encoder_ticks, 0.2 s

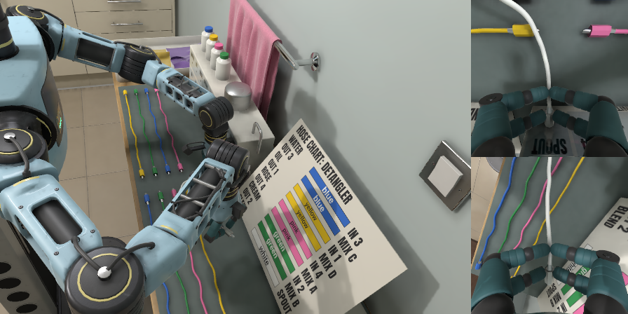R joints 82 71 -85 117 86 -89 16, 418 -290 899, 0 0 -100, 87 50 0, 0, tips 19 -7 109, 19 9 110, -19 12 109, -19 -12 109. L joints 66 1 -77 69 61 -91 -27, 490 -54 822, 6 0 -100, 3 100 0, 0, tips 19 6 109, 19 -8 109, -19 -12 108, -19 12 108. Torso joints 656. Base. Camera 224 -723 1590, 31 65 -69, 93 -34 10
2977,2860,1082,3383,3026,1040,2229,0,19,-7,109,19,9,110,-19,12,109,-19,-12,109,2805,2058,1175,2837,2737,1009,1744,0,19,6,109,19,-8,109,-19,-12,108,-19,12,108,656,0,0,2048

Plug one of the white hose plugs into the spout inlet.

2977,2861,1082,3384,3027,1040,2229,0,19,-2,106,19,1,105,-19,6,105,-19,-6,105,2805,2056,1176,2839,2738,1006,1748,0,19,2,106,19,-2,105,-19,-6,105,-19,6,105,656,0,0,2048
